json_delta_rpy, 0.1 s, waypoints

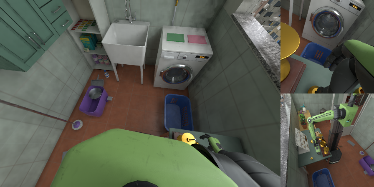R 201 -422 137, 0 14 -99, 100 -6 -1, 45, tips 16 18 124, 23 78 125, 6 79 125, -10 40 65. Base. Camera 114 11 886, 47 9 -88, 18 -98 0

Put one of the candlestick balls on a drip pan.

{"arm": {"position": {"x": -13.2, "y": -3.8, "z": -27.1}, "rotation": {"roll": -0.1, "pitch": -0.4, "yaw": -7.1}, "grip": 0.55, "thumb": {"thumb_x": -0.5, "thumb_y": -5.7, "thumb_z": 0.2}, "index": {"index_x": 0.0, "index_y": 2.5, "index_z": 0.0}, "middle": {"middle_x": 0.0, "middle_y": 2.5, "middle_z": 0.2}, "ring": {"ring_x": 0.1, "ring_y": 0.0, "ring_z": 1.1}}}
